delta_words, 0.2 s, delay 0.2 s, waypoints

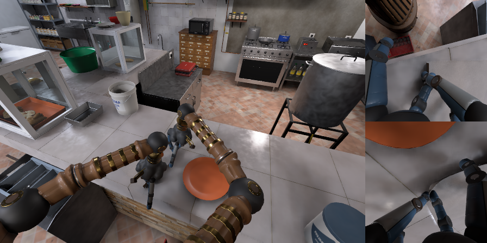R -44 736 622, -20 98 4, -96 -21 19, 0, tips 0 1 179, 116 0 177, 15 8 179, -122 0 175. L -172 736 412, -26 97 -4, -95 -26 -18, 0, tips 0 -6 176, 115 0 177, -15 9 173, -116 0 177. Camera 771, 0 65 76, 100 1 0

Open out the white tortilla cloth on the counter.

R right 0t500509495i502500500m488482489r497500498 L up 1 open 1t500496498i502500499m509507496r499500499
